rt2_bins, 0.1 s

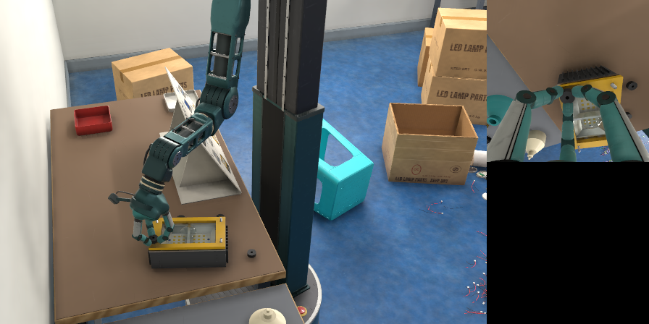R 455 182 100, 0 -2 -100, -95 -30 1, 18, tips 0 -18 152, 14 8 153, -15 9 152. Base. Camera 867 1204 1117, -46 -67 -58, -83 56 0

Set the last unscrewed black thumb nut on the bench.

0 128 128 128 128 128 128 250 128 128 128 128 128 128 128 128 128 128 128 128
